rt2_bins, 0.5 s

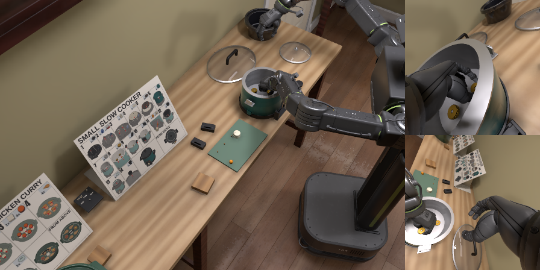R 563 -199 320, -1 0 -100, 87 49 0, 35, tips 13 15 104, 20 63 105, 5 63 105, -8 34 55, -18 33 50. L 516 -137 67, -14 -13 -98, -76 65 2, 6, tips 3 -27 104, 23 -53 105, 5 -37 59, -8 -34 53, -18 -34 47. Base. Camera 568 1144 1399, 12 -59 -80, -98 -19 0

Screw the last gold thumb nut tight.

0 128 128 128 128 128 128 142 128 128 128 128 128 128 128 128 128 128 128 128 128 128 128 128 128 128 128 128 128 221 123 144 130 133 114 131 128 128 128 128 128 128 128 128 128 128 128 128
